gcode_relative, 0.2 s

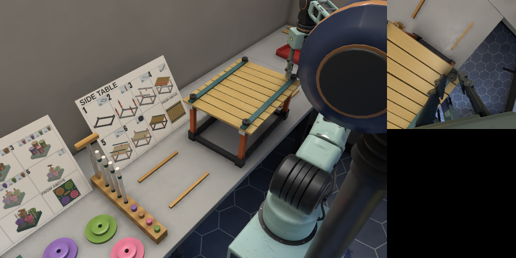R 324 -567 232, 0 0 -100, -59 -81 0, 34. Base. Camera -75 485 880, 49 -55 -67, -75 -67 0

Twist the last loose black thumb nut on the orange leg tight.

G91 G1 X0.1 Y-0.3 Z-0.2 A-0.1 B0.1 C23.0 S34.3
